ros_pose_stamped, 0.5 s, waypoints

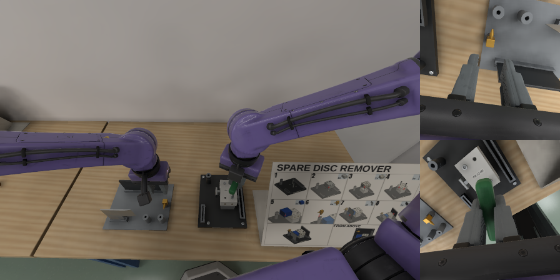R 336 -150 203, 1 0 -100, -64 -77 0, 17. L 399 78 141, 0 0 -100, 26 96 0, 32. Base. Camera 125 -19 657, 63 -16 -76, -24 -97 0
right_pose: {position: {x: 0.3364, y: -0.1504, z: 0.2032}, orientation: {x: 0.940, y: -0.341, z: 0.004, w: 0.000}}
right_gripper: {position: 0.0169}
left_pose: {position: {x: 0.3994, y: 0.0776, z: 0.1415}, orientation: {x: 0.133, y: 0.991, z: -0.002, w: 0.000}}
left_gripper: {position: 0.0319}
base: {forward: 0.0000, left: 0.0000, turn_left: 0.000}

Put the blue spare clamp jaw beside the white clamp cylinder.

right_pose: {position: {x: 0.3425, y: -0.1531, z: 0.2246}, orientation: {x: 0.942, y: -0.335, z: 0.005, w: 0.000}}
right_gripper: {position: 0.0004}
left_pose: {position: {x: 0.3995, y: 0.0775, z: 0.1415}, orientation: {x: 0.133, y: 0.991, z: -0.002, w: 0.000}}
